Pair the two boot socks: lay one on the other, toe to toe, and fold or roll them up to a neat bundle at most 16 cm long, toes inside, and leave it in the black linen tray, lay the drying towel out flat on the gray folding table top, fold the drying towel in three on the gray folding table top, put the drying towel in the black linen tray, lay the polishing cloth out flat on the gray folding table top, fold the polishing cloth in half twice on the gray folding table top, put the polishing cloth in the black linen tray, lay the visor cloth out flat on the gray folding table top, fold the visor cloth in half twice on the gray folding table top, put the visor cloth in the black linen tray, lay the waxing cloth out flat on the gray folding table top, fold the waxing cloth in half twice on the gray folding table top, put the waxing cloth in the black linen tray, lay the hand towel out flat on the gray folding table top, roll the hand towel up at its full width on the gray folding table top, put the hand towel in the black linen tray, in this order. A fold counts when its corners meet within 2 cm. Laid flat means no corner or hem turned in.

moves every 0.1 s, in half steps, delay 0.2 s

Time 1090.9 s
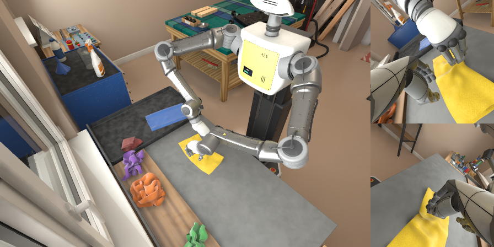C547 R511751449498600499565501424000t518548634i525555636m506554635r489555632e461645527 L498745422498600500565501424036t514476634i525424635m507423635r489423632e590673368

Rt501512495m499497498
Rt501511496m500497498
Rt501510496i498493497
Rt501511496i497492497
Rt501511496
Rt501511496
Rt501509497i498493497m500498499
Rt500508497i499493497
Rt500507497
Rt500508497
Rt501510496i498493497
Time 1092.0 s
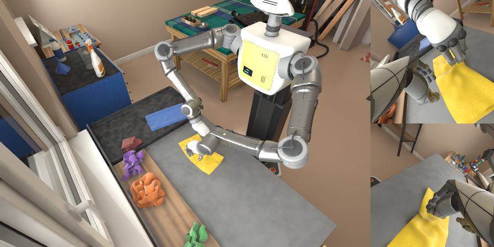C547 R511751449498600499565501424000t518549634i525555636m507554635r489555632e461645527 L498745422498600500565501424036t514476634i525424635m507423635r489423632e590673368

Rt501512496i498492497m499497499
Rt501512496
Rt501511496
Rt500505498i498494498m500498499
Rt500504498i498495498m500499499
Rt500505498
Rt500507497i498494497m500498499
Rt501512495i498492496m500497498
Rt501513495i497491496
Rt501516494i497489496m500496498
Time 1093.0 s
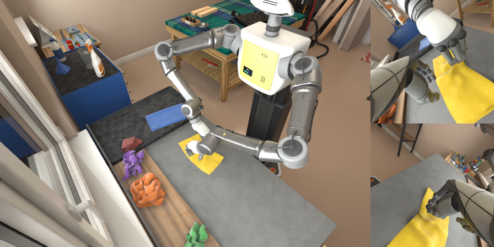C547 R511751449498600499565501424000t518549633i525555635m506554635r489555632e461645527 L498745422498600500565501424036t514476634i525424635m507423635r489423632e590673368

Rt501516493
Rt500507496i499495497m500502499r500505500
Rt498489500i500508499m500508499r500508499
Rt496479501i500516500m501523503r500521501
Rt496477502i501515501m500518502r500515500
